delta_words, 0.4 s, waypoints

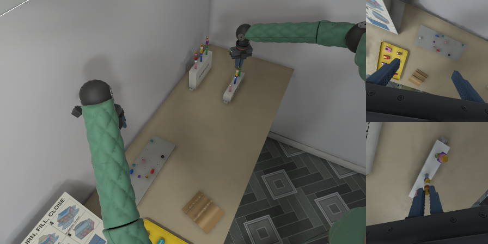R 292 945 1108, 0 100 0, 98 0 22, 11. L -247 702 465, 0 100 0, 33 0 94, 110. Base. Camera 1123, -2 80 60, 100 2 0

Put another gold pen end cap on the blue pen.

R down 3 near 1 close 3 L right 0 tipaway 0 B500500500
